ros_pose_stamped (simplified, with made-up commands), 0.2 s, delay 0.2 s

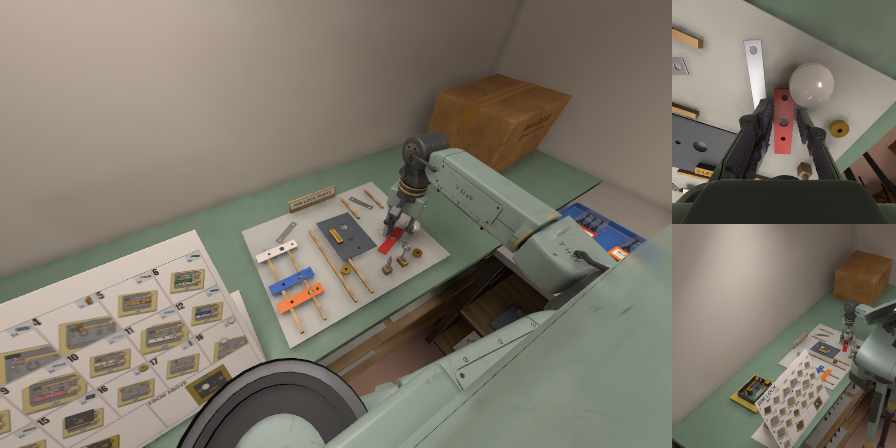R 514 -400 32, 1 6 -100, -92 -38 -3, 33. Base. Head -30 48. Camera 224 -39 541, 58 -34 -74, -50 -87 0
pose: {position: {x: 0.5142, y: -0.3996, z: 0.0317}, orientation: {x: -0.832, y: 0.554, z: 0.015, w: 0.027}}
gripper: {position: 0.0326}
base: {forward: 0.0000, left: 0.0000, turn_left: 0.000}
head: {pan: -0.524, tilt: 0.836}

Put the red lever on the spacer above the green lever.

pose: {position: {x: 0.5144, y: -0.3983, z: 0.0290}, orientation: {x: -0.824, y: 0.567, z: 0.001, w: 0.001}}
base: {forward: -0.0001, left: 0.0000, turn_left: 0.000}
